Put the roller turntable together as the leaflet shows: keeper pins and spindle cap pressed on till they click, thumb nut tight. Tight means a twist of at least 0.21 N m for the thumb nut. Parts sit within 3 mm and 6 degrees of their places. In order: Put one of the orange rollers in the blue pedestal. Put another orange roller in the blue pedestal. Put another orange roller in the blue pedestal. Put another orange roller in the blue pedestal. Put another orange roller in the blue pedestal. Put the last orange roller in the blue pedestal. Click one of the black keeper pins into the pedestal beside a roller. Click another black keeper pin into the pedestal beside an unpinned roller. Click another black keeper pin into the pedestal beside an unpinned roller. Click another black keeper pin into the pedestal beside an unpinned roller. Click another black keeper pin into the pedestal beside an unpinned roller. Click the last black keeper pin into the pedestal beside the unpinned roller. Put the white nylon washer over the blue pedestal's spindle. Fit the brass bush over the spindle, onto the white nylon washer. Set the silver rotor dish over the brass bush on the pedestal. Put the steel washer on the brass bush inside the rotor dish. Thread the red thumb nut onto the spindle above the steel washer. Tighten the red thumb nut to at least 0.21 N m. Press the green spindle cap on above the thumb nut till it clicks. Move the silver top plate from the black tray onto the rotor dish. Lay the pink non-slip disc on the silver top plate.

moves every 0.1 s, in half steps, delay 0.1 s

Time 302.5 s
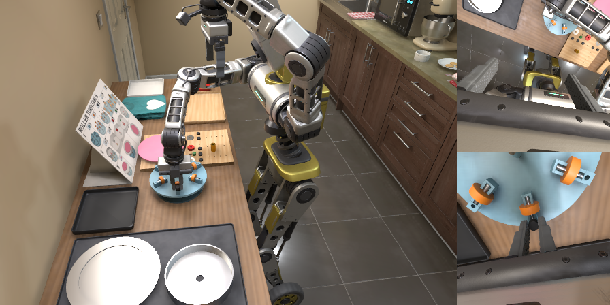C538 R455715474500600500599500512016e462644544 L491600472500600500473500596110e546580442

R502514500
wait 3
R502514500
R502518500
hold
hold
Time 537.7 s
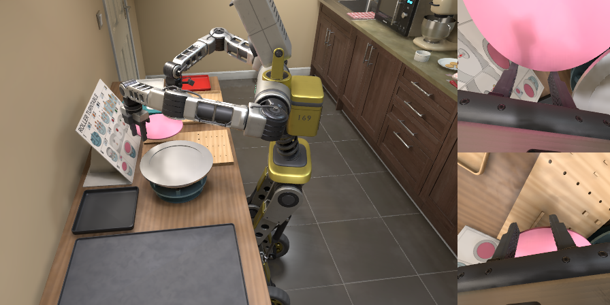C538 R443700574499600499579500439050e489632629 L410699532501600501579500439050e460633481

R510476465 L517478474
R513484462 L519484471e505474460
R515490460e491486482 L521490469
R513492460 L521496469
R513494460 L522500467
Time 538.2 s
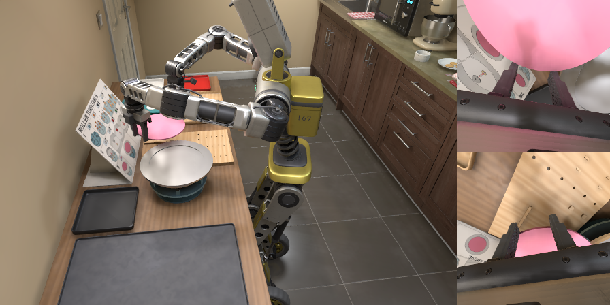C538 R446696566499600499579500439050e487630626 L414695525501600501579500439050e461628472

R513496458 L522502467
R513496458 L520500467
R513496458 L520500465
R515496458 L522500465
R515498458 L522500465
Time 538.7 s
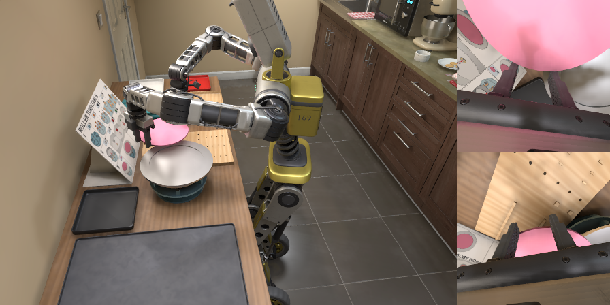C538 R451696556499600499579500439050e484628621 L419696514501600501579500439050e463625461

R513498460 L520500467
R513500460 L518500469
R515500460 L518498469
R515500458 L520498467
R516500456 L520500467
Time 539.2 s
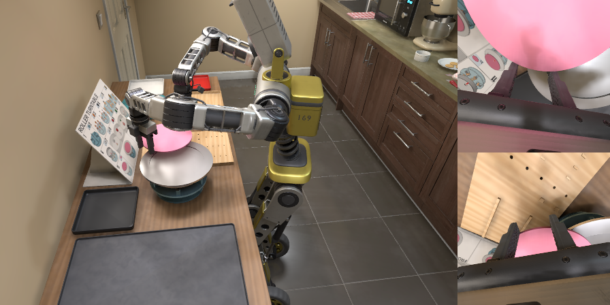C538 R455696547499600499579500439050e481628614 L423696505501600501579500439050e467624450

R514498456 L520502467
R513498458 L520502469
R513498458 L520502469
R513500458 L520502469
R513500458 L520502467
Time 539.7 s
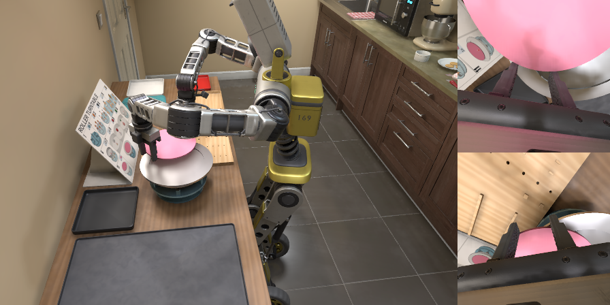C538 R461697536499600499579500439050e478627605 L428696494501600501579500439050e472623439

R513500458 L520502467
R513502458e494494466 L520502467
R513502458 L520502467
R513502460 L520502469
R511504461 L517504470
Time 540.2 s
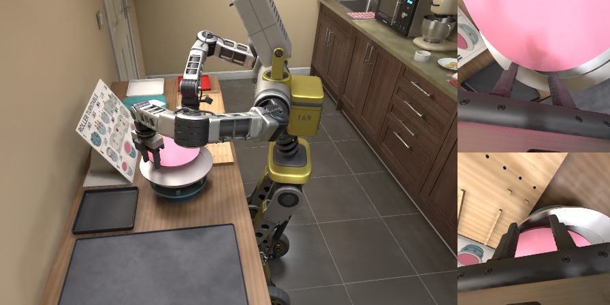C538 R465698526499600499579500439050e476627596 L433697484501600501579500439050e478625430

R510504465 L517506474
R507502469 L516504478
R506500475 L513504484
R504500478 L510504488
R501500484 L510504491
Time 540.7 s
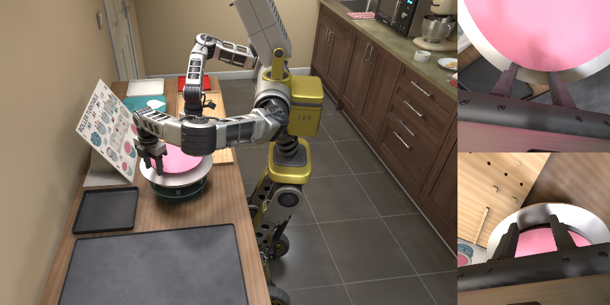C538 R468699520499600499579500439050e475627590 L435698478501600501579500439050e481626425

R500500488 L509502495
hold
R497498493
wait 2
R495500495 L503502505
L503506505
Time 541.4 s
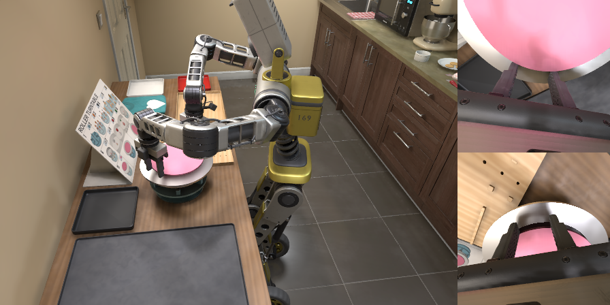C538 R468699518499600499579500439050e475628589 L436699476501600501579500439050e483626424

R495502495 L503508505
R495504495 L503508505
R495506495 L503508505
R495506495 L503508505
R495504495 L503506505
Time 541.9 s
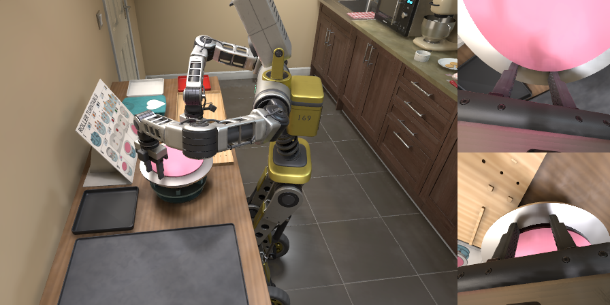C538 R468701518499600499579500439050e475629588 L436701476501600501579500439050e482627424

R495502495 L505504505
hold
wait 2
R496500497 L503502505
L501502504
R496500497 L501502504
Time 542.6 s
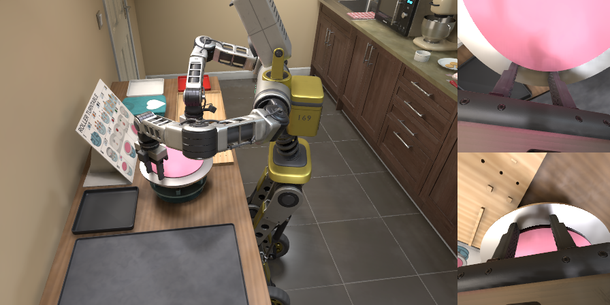C538 R468702518499600499579500439050e475629588 L436701476501600501579500439050e482627424

R498500498 L501502504
R498500498
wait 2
L502502502
R498500500
R500500500
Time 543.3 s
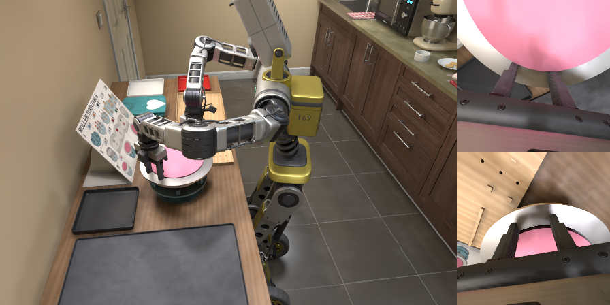C538 R468702518499600499579500439050e475629589 L436702477501600501579500439050e482628424

L500502500
R500500502
R502500502 L498502498
R504500503 L497502495
R503500505 L497500493
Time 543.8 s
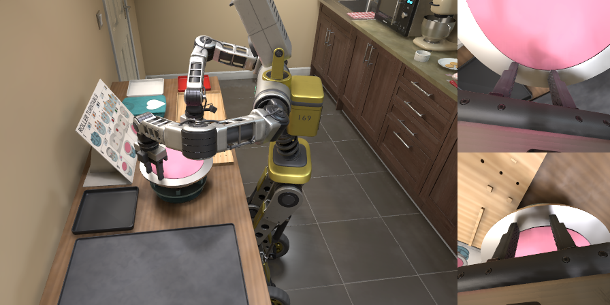C538 R468702519498600498579500439050e475629589 L436702477502600502579500439050e482628424

R505496507 L495496491
R505488507 L495488491e505508493
R507476507 L495476493
R505470505 L495470493
R502478502 L496476497
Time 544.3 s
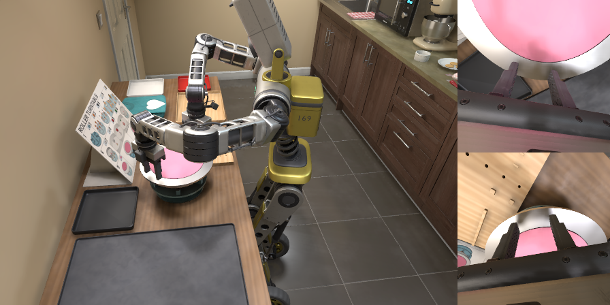C538 R470697520498600498579500439050e475627592 L434698474502600502579500439050e483628423

hold
hold
hold
R504466515500500500512 L502474498500500500512
R507434532500500500524 L503446496500500500524
R512426549 L507432497
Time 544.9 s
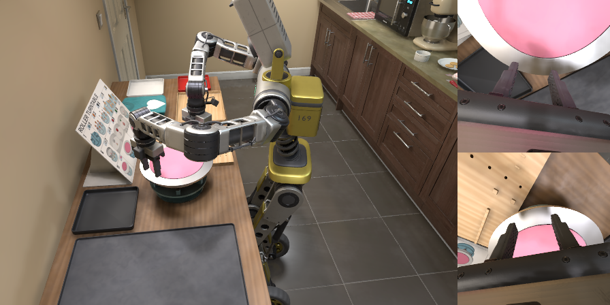C538 R470694522498600498579500439062e476625593 L434695474502600502579500439061e484627423

R518438562500500500512 L511434496500500500512
R516450572e532472572 L513438496
R515460578500500500512 L514440498500500500512
R516472584 L516440499
R517482588500500498512 L522442502498500498512
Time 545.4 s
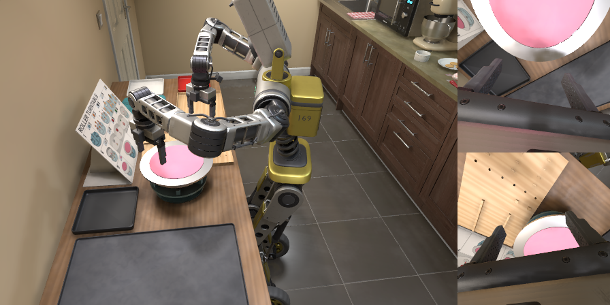C538 R474678539498600498579500439098e484617612 L437677473501600502579501439098e488622421

R518486586 L526444500
R517486578 L526448500500500500500
R512492547 L516466499
R504498515
R498500500
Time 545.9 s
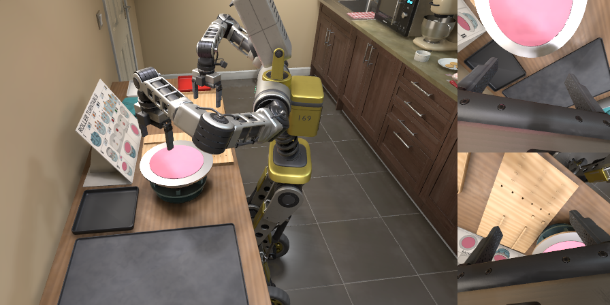C538 R478674559498600497579500439110e495619631 L443663473501600502579500439110e491619420

hold
hold
hold
hold
hold
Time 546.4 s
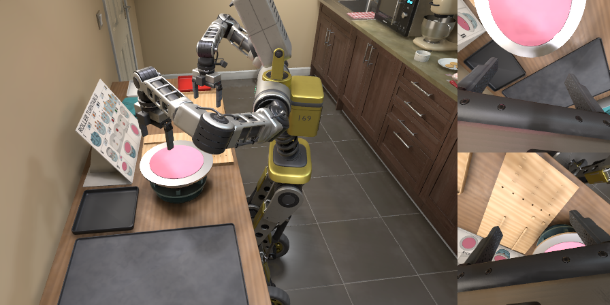C538 R478674559498600498579500439110e495619631 L443663473502600502579500439110e491619420

hold
hold
hold
hold
hold
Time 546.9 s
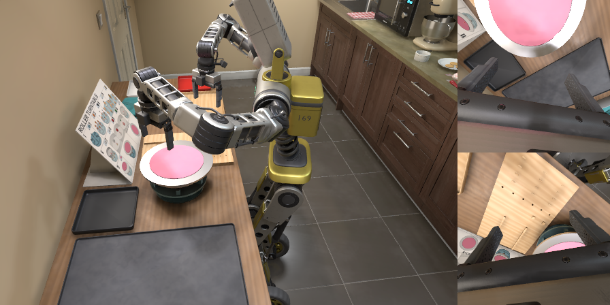C538 R478674559498600498579500439110e495619631 L443663473502600502579500439110e491619420

done
